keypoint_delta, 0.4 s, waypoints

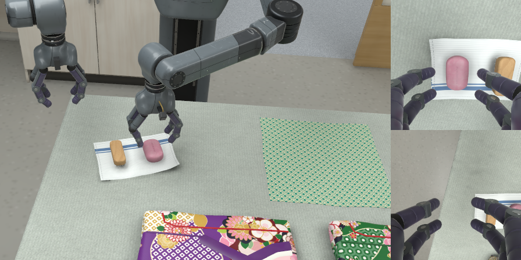R -320 843 1110, 0 100 0, 96 0 29, 55, tips 22 -37 176, 22 37 176, -22 37 176, -22 -37 176. L -52 958 1092, 0 100 0, -96 0 -29, 74, tips 22 47 175, 22 -46 176, -22 -46 176, -22 46 176. Camera 1034, 5 65 76, 100 -8 0

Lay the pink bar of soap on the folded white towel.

R500500501496499498505499500t500501500i500500500m500500500r500500500 L569438510496499501505499503t500500500i500500500m500500500
